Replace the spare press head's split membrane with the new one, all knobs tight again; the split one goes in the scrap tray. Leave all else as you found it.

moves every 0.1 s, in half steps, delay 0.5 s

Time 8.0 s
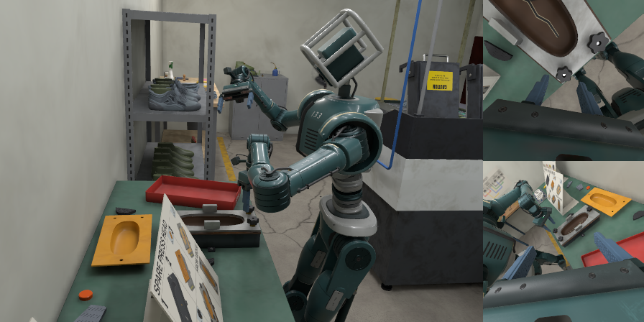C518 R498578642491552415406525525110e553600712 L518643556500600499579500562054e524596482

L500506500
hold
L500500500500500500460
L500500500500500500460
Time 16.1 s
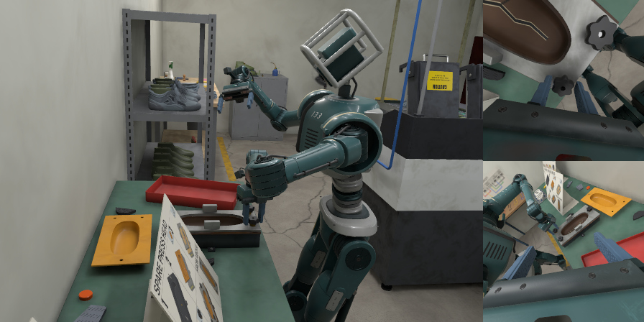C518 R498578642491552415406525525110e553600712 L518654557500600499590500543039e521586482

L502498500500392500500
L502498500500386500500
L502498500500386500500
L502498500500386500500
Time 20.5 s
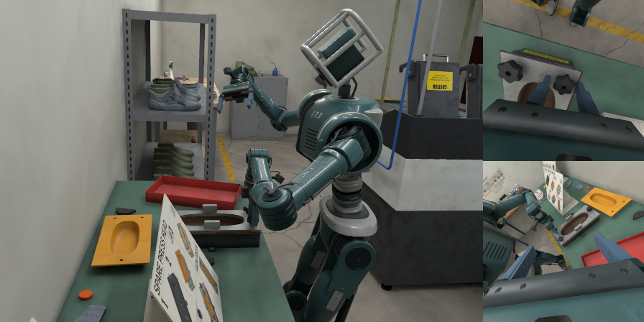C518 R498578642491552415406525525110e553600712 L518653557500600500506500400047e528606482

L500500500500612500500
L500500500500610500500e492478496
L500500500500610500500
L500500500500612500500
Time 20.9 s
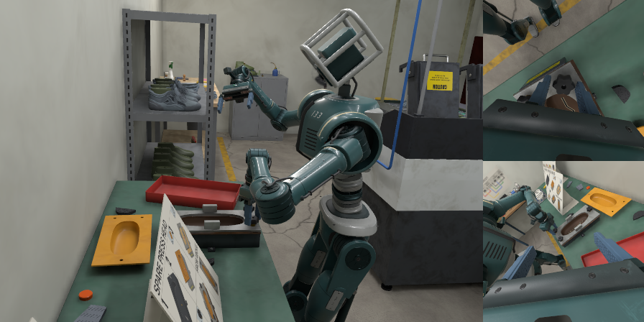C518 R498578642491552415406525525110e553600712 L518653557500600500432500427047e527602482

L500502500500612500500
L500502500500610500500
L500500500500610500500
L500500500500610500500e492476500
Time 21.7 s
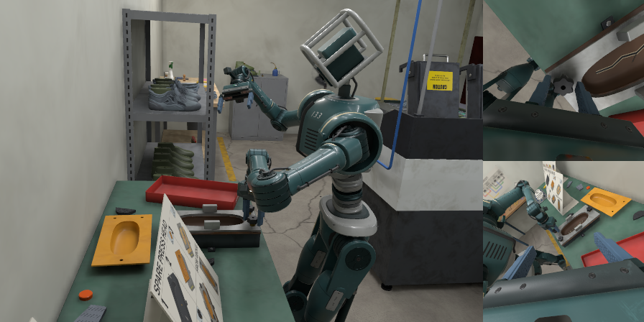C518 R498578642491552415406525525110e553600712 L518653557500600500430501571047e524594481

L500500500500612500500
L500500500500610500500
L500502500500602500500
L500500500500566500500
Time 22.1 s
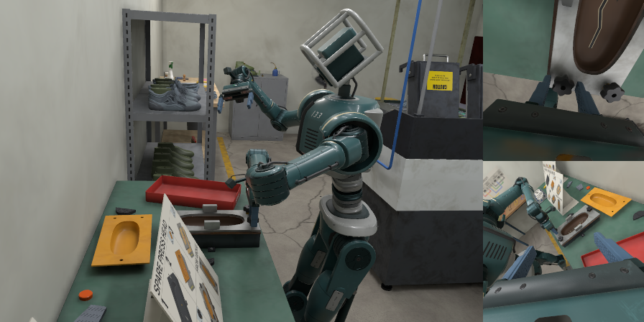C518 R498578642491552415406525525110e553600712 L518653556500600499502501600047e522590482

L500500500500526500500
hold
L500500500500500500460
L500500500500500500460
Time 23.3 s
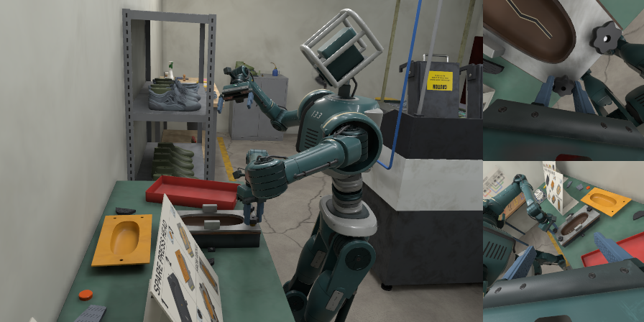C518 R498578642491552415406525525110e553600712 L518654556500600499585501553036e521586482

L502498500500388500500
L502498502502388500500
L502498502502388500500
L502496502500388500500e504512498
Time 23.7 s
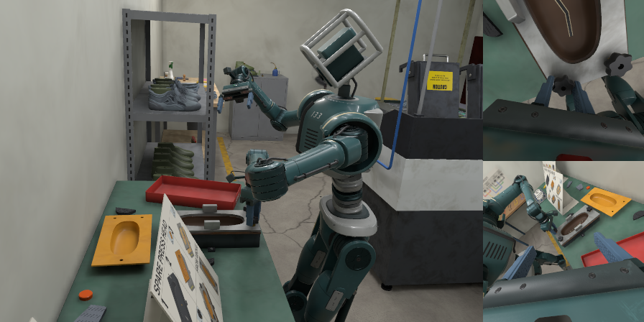C518 R498578642491552415406525525110e553600712 L518654556500600499541501591036e521587482

L500496502502388500500
L500496502502388500500
L500496502500388500500
L500496502502388500500
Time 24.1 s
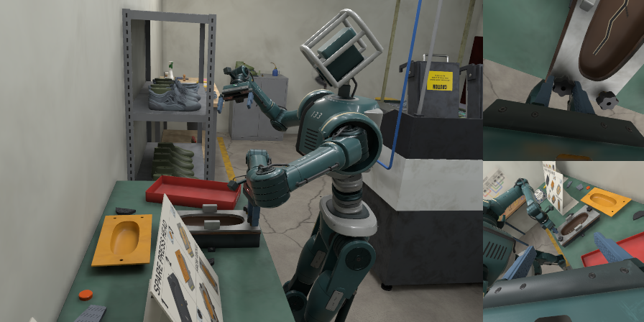C518 R498578642491552415406525525110e553600712 L518654556500600499463501593036e523592482

L500494502502388500500
L500494502500390500500
L500494502502390500500e506512500
L500494502502388500500
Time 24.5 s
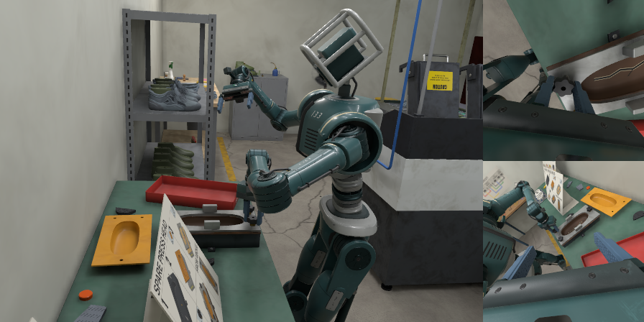C518 R498578641491552415406525525110e553600712 L518654556500600499404501527036e524596481

L500494502500388500500
L498492502502390500500
L498492502502390500500
L498492502500388500500
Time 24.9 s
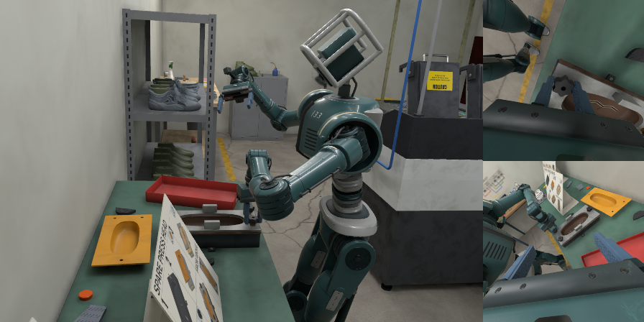C518 R498578641491552415406525525110e553600712 L518653556500600500413500450036e526600481

L498492502502388500500e506514502
L498492502502388500500e504512502
L498492502502388500500
L498490502502390500500
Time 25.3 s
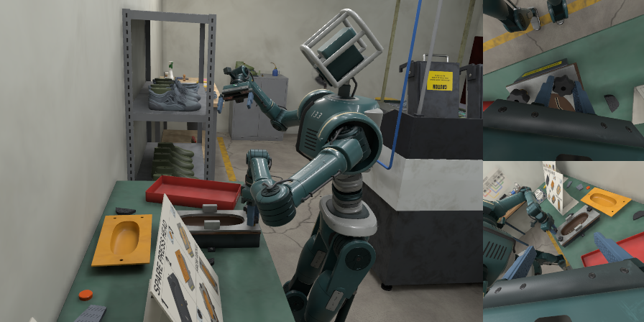C518 R498578642491552415406525525110e553600712 L518653556500600500467500406036e527603481

L498490500502396500500
L498490500502434500500
L498490500500474502500
hold
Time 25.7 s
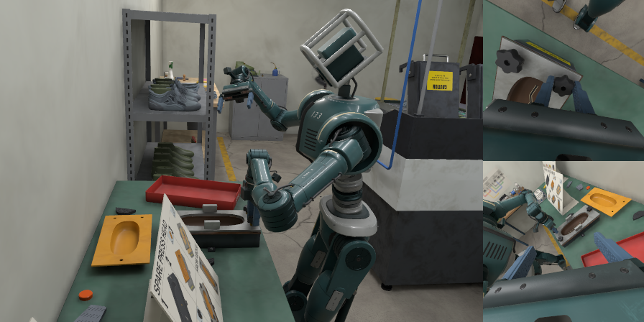C518 R498578642491552415406525525110e553600712 L518653556500600500554500416036e529608482

hold
L498490500500500502514
L498490500500500502511
L500494500500502500500
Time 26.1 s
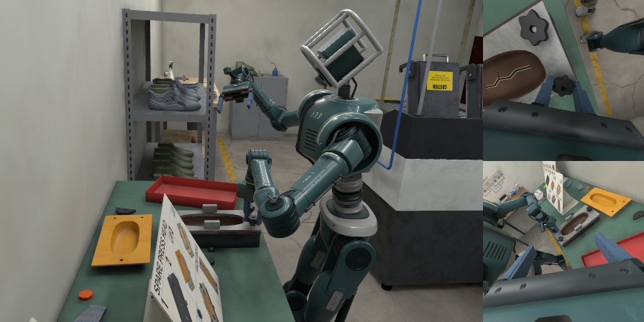C518 R498578642491552415406525525110e553600712 L518653556500600500587500451036e530611483

hold
L502502500500508500500
L502502500500544500500
L502502500500584500500
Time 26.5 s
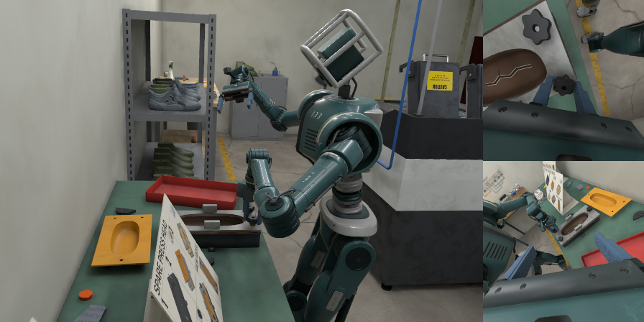C518 R498578642491552415406525525110e553600712 L518652556499600500588501452044e530611483

L500502500500606500500
L500500498498610500500
L500500500498610500500
L500500500500612500500e492474492
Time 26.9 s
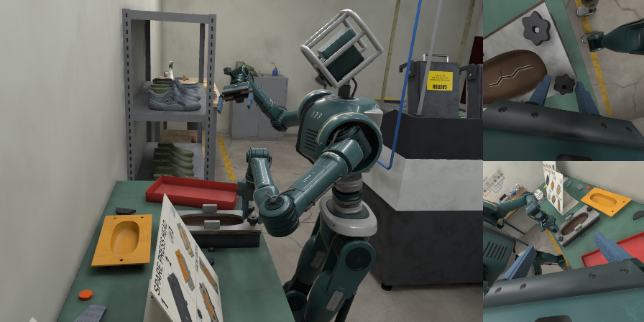C518 R498578642491552415406525525110e553600712 L518652557499600500585501447047e530611483

L500502500500612500500
L500500500500610500500
L500500500500610500500
L500500500500610500500
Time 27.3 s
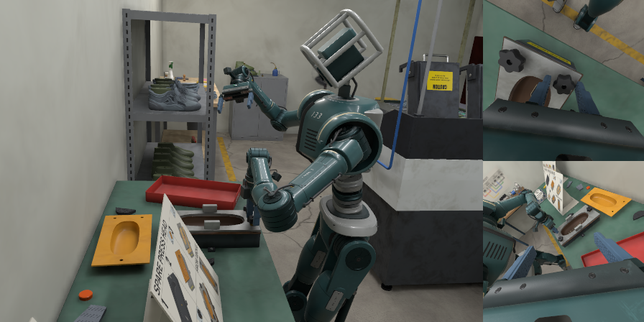C518 R498578642491552415406525525110e553600712 L518652556500600500526500403047e529607482

L500502500500612500500
L500500500500612500500
L500500500500612500500e492478498
L502500500502610500500
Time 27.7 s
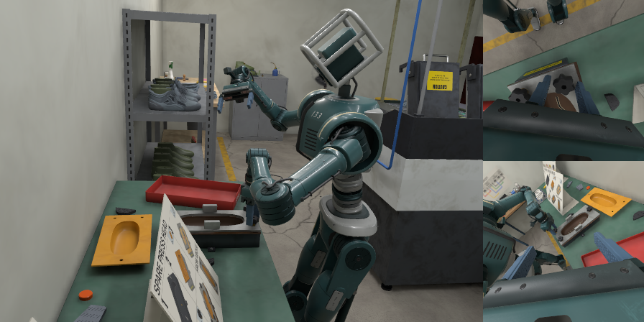C518 R498578642491552415406525525110e553600712 L518653556500600500440500420047e526601482

L500500500500610500500
L500500500500610500500
L500502500500610500500
L500502500500612500500e492478500
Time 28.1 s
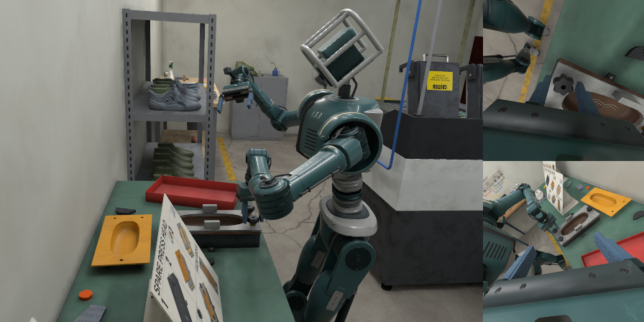C518 R498578642491552415406525525110e553600712 L518653557500600500401500489047e525598481

L500500500500612500500
L500500500500610500500
L500500500500610500500
L500500500500610500500
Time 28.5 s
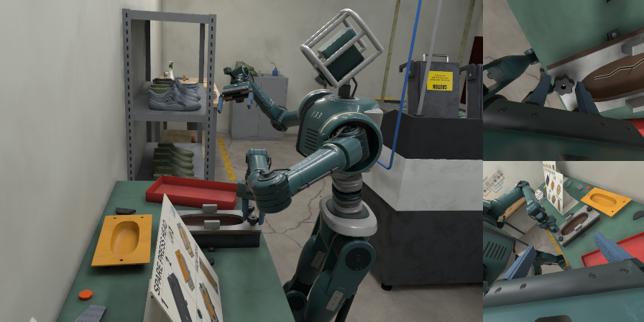C518 R498578642491552415406525525110e553600712 L518653557501600500417501555047e524595481

L500500500500610500500
L500502500500612500500e494480502
L500502500500612500500
L500500500500604500500
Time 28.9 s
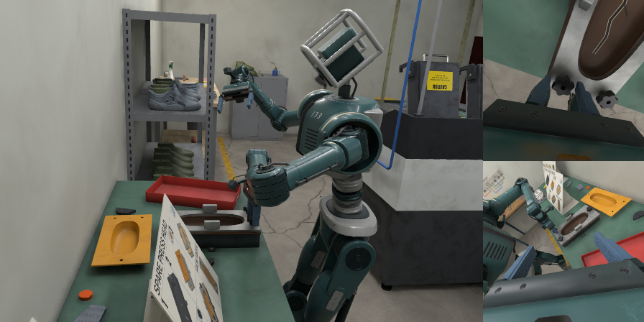C518 R498578642491552415406525525110e553600712 L518653556500600499483501598047e522591482

L500500500500566500500
hold
hold
L500500500500500500460
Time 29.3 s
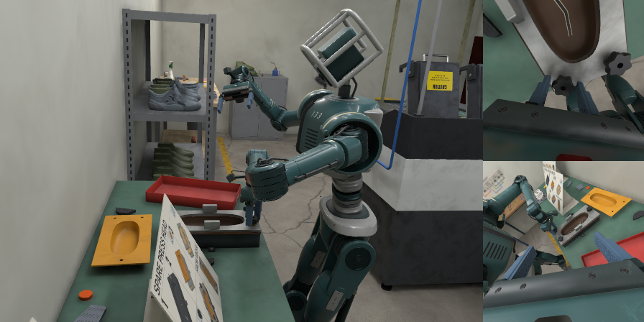C518 R498578642491552415406525525110e553600712 L518653556500600499567501574047e521587482

L500500500500500500460
L500500500500500500460
L502500500502500500463
L502500500500492500500
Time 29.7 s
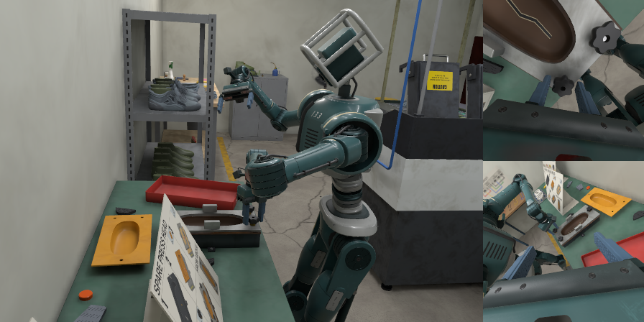C518 R498578642491552415406525525110e553600712 L518653557500600499586500552047e521586482

L502498500500454500500
L502498500500414500500
L502498500500394500500
L502498500500390500500e504512496
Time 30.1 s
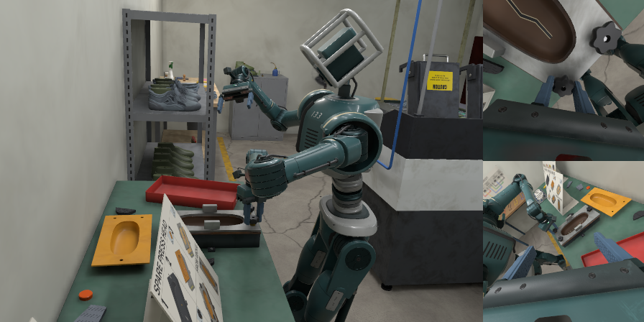C518 R498578642491552415406525525110e553600712 L518653556500600499586500552036e521586482

L502498500500388498500
L502496500500388498500
L502496500500388500500
L502496502500388500500
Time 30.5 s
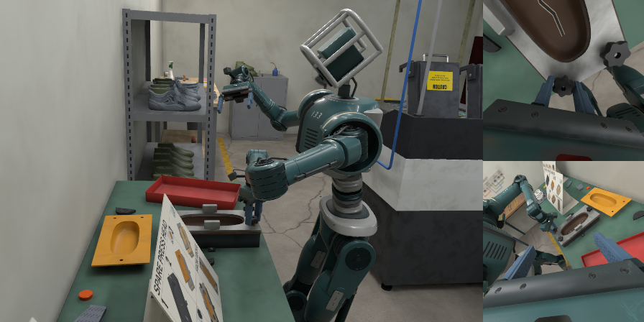C518 R498578642491552415406525525110e553600712 L518653556500600499558501581036e521587482

L502496502502388500500
L502496502502390500500e506512498
L500494502502390498500
L500494502502390500500
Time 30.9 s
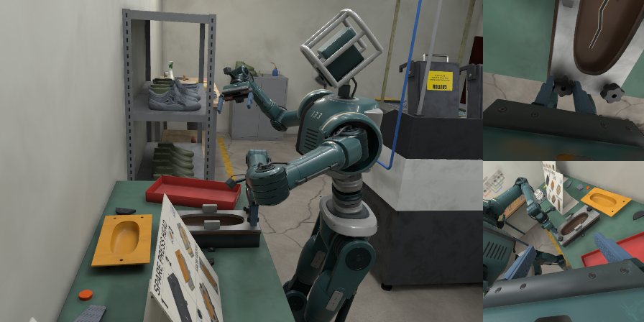C518 R498578642491552415406525525110e553600712 L518653556500600499472501596036e523591482

L500494502500388500500
L500494502500388500500
L500494502502390500500
L500494502502390500500
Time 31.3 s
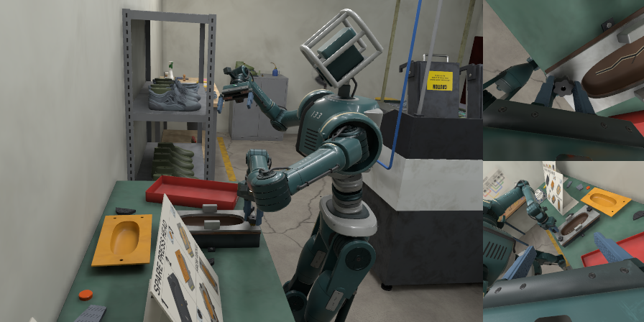C518 R498578642491552415406525525110e553600712 L518653556500600499416500555036e524594481

L500492502500388500500e502510504
L500492502500388500500
L498492502502390500500
L498492502502390500500
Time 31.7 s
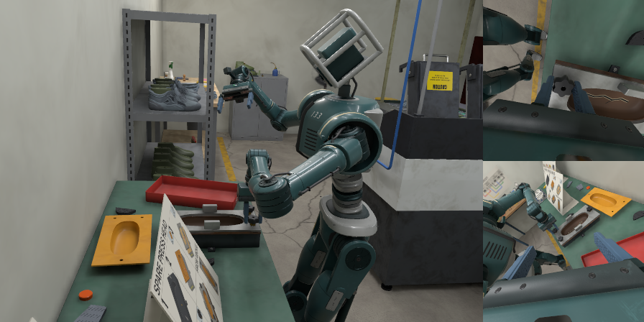C518 R498578641491552415406525525110e553600712 L518653556500600500403500477036e525598481

L498492502502388500500
L498492502502388500500
L498490502502388500500
L498490502502388500500
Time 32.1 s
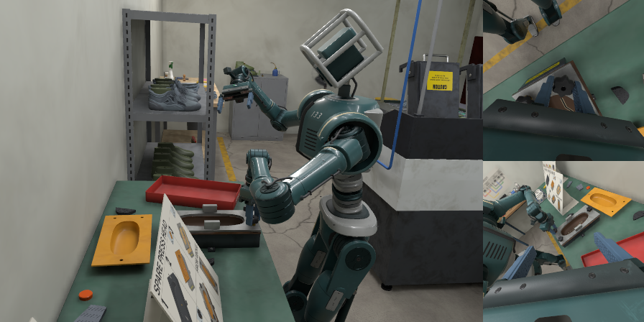C518 R498578641491552415406525525110e553600712 L518653556500600500449500414036e526601481

L498490502502390500500e504512504
L498490500502396500500
L498490500502434500500
L498490500500474502500
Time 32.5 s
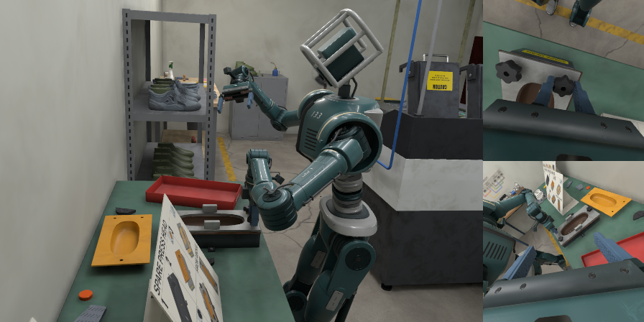C518 R498578642491552415406525525110e553600712 L518653556500600500526500404036e528606482

hold
hold
L498490500500500502514
L498490500500500502511
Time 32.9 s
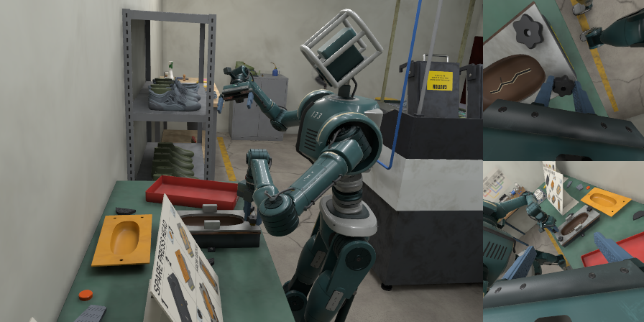C518 R498578642491552415406525525110e553600712 L518653556500600500587500450036e530611483

hold
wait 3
L502500500500502500500
hold
L500502500500508500500
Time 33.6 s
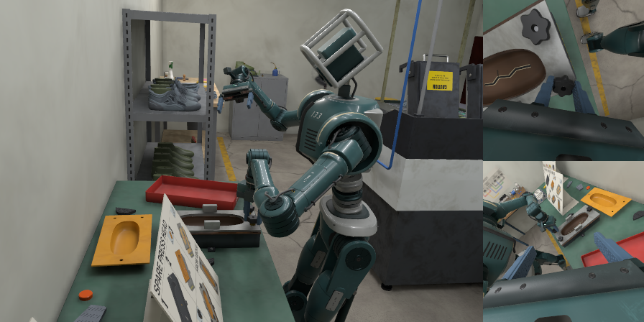C518 R498578642491552415406525525110e553600712 L518653556500600500588500452036e530611483

L500502500500542500500
L500500500500580500500
L502500500498600500500
L502502500498604500500
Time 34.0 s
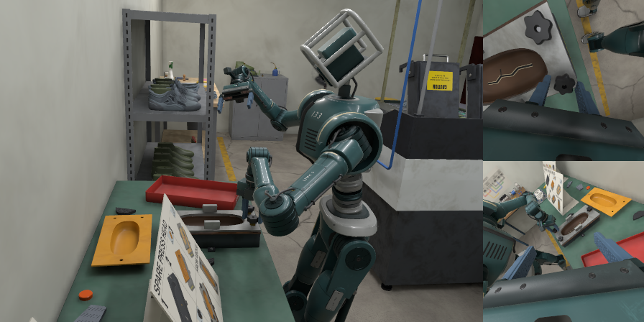C518 R498578642491552415406525525110e553600712 L518652557499600500588501452047e530610483

L500502500500606500500
L500500498500606500500
L500500500500604500500
L500500500500604500500
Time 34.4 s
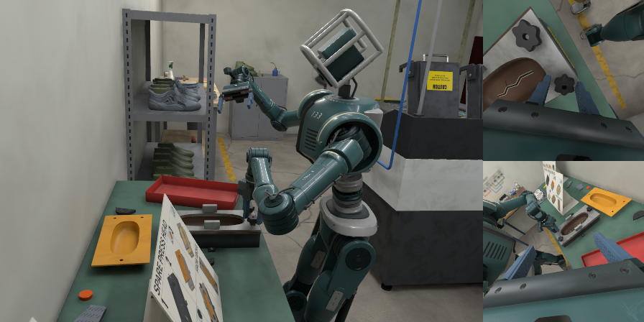C518 R498578642491552415406525525110e553600712 L518652557499600500570501429047e529609483

L500500500500604500500e492476496
L500500500500604500500
L500500500500604500500
L500502500500604500500
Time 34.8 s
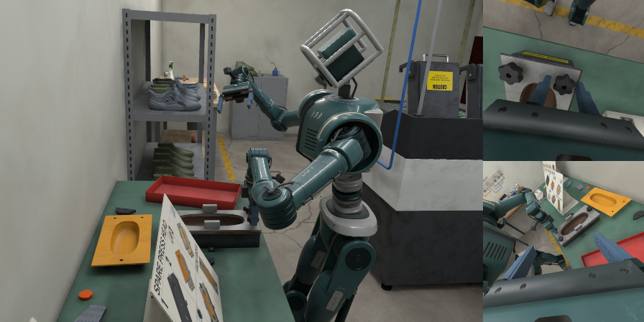C518 R498578642491552415406525525110e553600712 L518652556500600500501500400047e528605482

L500502500500606500500
L500500500500606500500
L500500500500604500500
L500500500500604500500e492478500
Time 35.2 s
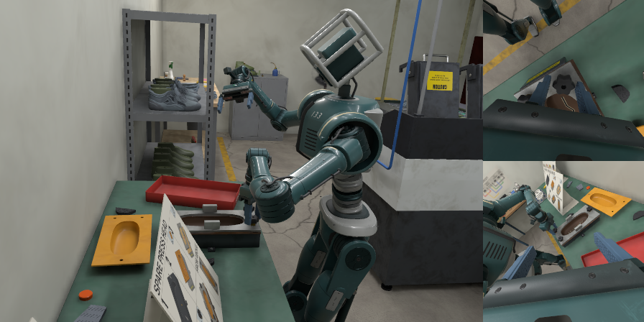C518 R498578642491552415406525525110e553600712 L518652557500600500432500427047e526600481

L500502500500604500500
L500500500500604500500
L502500500502606500500
L500500500500606500500
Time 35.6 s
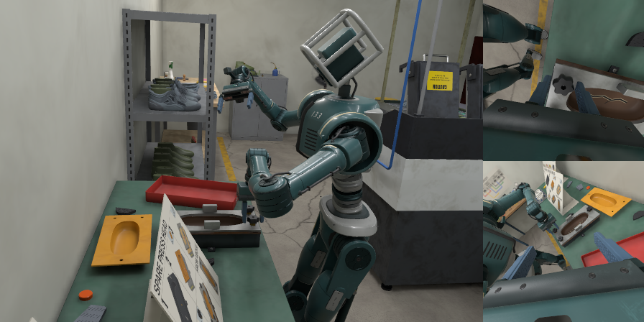C518 R498578642491552415406525525110e553600712 L518653556501600500400501494047e525597481

L500502500500604500500
L500502500500596500500
L500500500500562500500
L500500500500524500500
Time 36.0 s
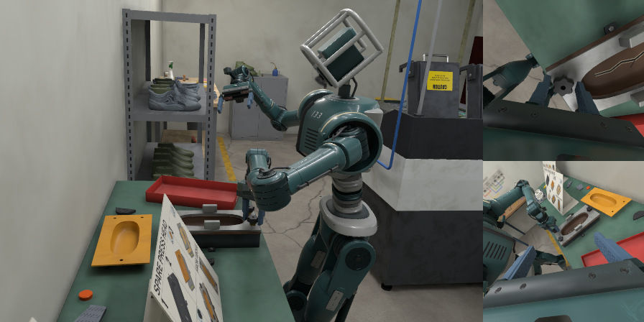C518 R498578642491552415406525525110e553600712 L518653557501600500423501564047e523593482

L500500500
L500500500500500500460
L500500500500500500460
L500500500500500500460e498492500
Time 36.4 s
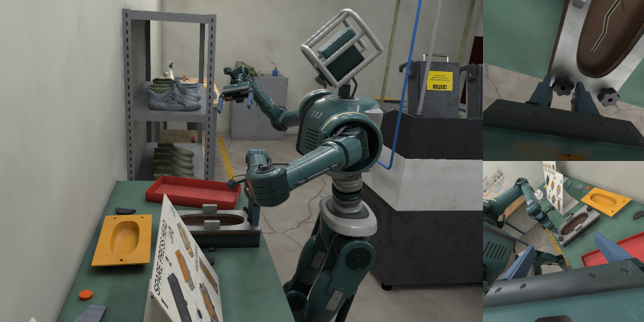C518 R498578642491552415406525525110e553600712 L518653557500600500487501599047e522591482

hold
hold
L500500500500500500460
L500500500500500500490
L500500500500500500490
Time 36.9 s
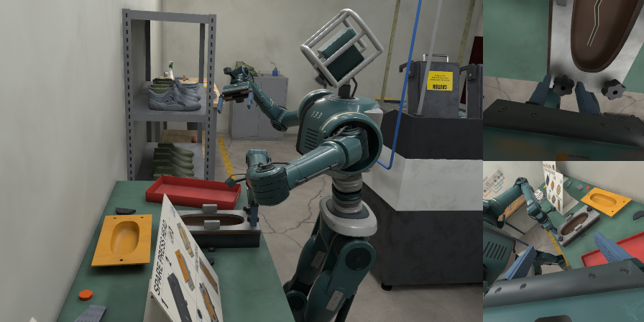C518 R498578642491552415406525525110e553600712 L518653556501600499498501600047e522590482

L500500500500492500490
L500500500500454500500
L500500502500412500500
L500498502500390500500
